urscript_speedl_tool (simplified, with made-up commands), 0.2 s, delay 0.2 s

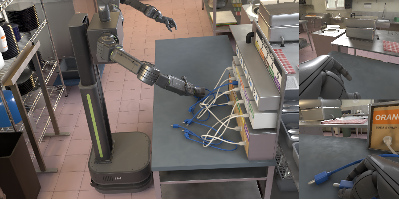R 192 1163 1790, -3 72 70, 100 0 5, 6, tips 14 25 105, 13 49 106, 6 38 53, -9 36 47, -18 35 43. L 80 950 2282, 41 76 -50, -78 0 -63, 17, tips 13 -19 104, 13 -60 105, 5 -37 62, -8 -34 56, -18 -33 50. Base. Camera 1178, -5 55 83, 100 9 0

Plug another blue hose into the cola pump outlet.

right: speedl(in_tool([0.002, 0.000, 0.009, 0.00, 0.00, 0.00]), a=5)
right: rq_move(255)
right: set_thumb([0.000, 0.000, 0.000])
right: set_index([0.000, 0.000, 0.000])
right: set_middle([0.000, 0.000, 0.000])
right: set_ring([0.000, 0.000, 0.000])
right: set_little([0.000, 0.000, 0.000])
left: speedl(in_tool([0.000, 0.000, 0.000, 0.00, 0.00, 0.00]), a=5)
left: rq_move(201)
left: set_thumb([0.000, 0.000, 0.000])
left: set_index([0.000, 0.000, 0.000])
left: set_middle([0.000, 0.000, 0.000])
left: set_ring([0.000, 0.000, 0.000])
left: set_little([0.000, 0.000, 0.000])
set_base([0.000, 0.000, 0.00])
